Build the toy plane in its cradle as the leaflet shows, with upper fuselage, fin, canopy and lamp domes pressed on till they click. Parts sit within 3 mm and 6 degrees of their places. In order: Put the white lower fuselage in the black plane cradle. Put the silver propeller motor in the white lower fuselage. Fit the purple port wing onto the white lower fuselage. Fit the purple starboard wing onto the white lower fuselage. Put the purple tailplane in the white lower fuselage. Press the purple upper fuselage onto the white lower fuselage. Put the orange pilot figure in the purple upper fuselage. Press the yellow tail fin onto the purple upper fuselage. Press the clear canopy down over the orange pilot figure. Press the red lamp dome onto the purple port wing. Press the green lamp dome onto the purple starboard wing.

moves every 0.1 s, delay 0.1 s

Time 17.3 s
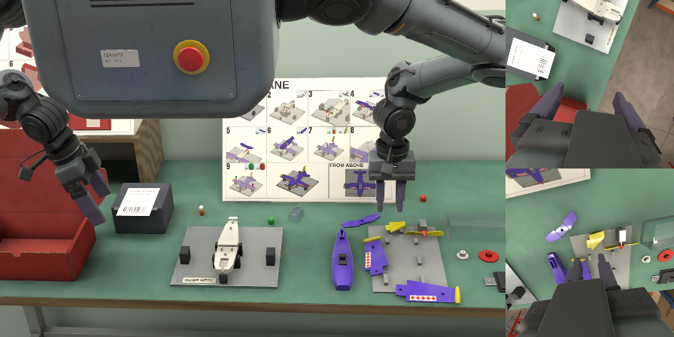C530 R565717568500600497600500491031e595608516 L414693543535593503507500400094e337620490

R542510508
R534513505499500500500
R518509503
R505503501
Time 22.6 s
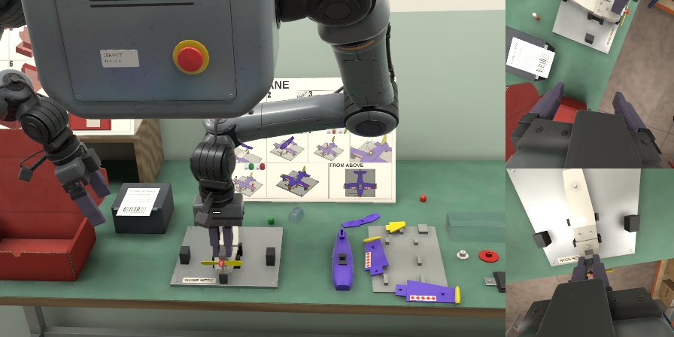C530 R472720537501600500600500492015e545637534 L414693543535594503507500400094e337620490

R501504500
hold
hold
hold
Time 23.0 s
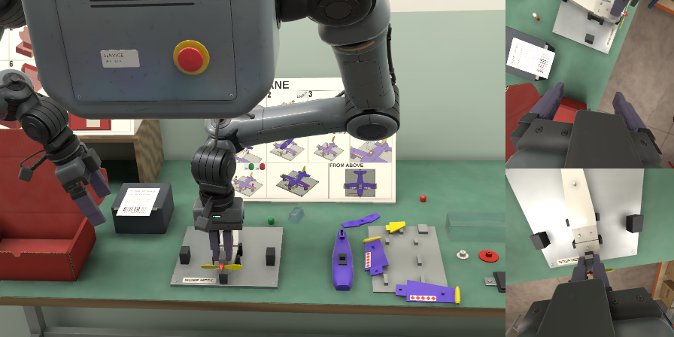C530 R472721537500600500600500492015e545638533 L414693543535593503507500400094e337620490

hold
R501500500501501500500
R501501501
R501502500
R500503500
R500503500
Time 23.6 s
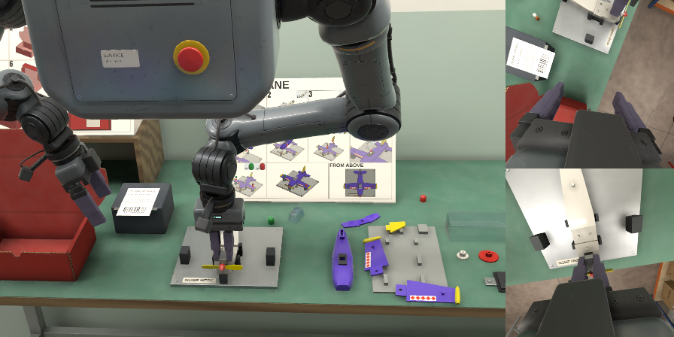C530 R472722537500600501600500491015e546638533 L414693543535593503507500400094e337620490

R500503500
R500504500
R500505500
R500504500
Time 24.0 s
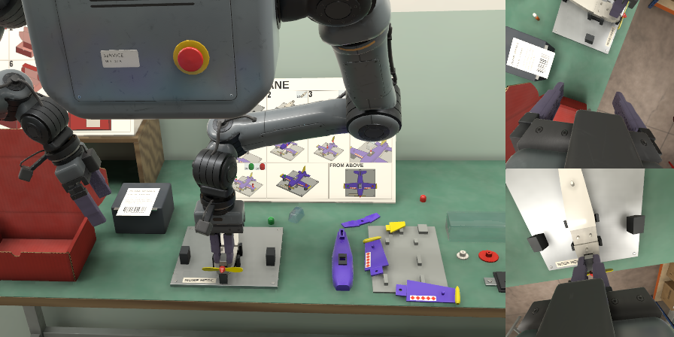C530 R472723537500600501600500491015e546638533 L414693543535593503507500400094e337620490

R500504500
R500500499
hold
R500500500
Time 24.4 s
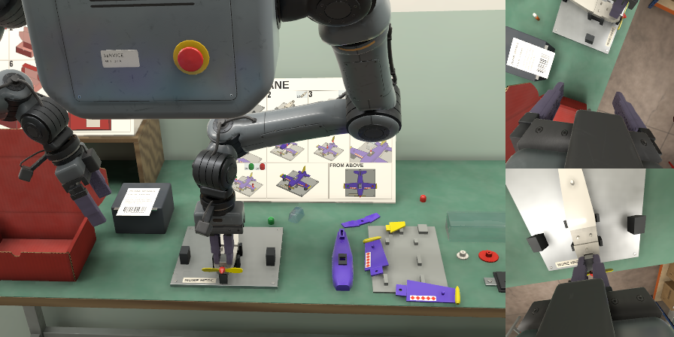C530 R472724537500600501600500491015e546638532 L414693543535593503507500400094e337620490

hold
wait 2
R500497500
R500495500
R500494500
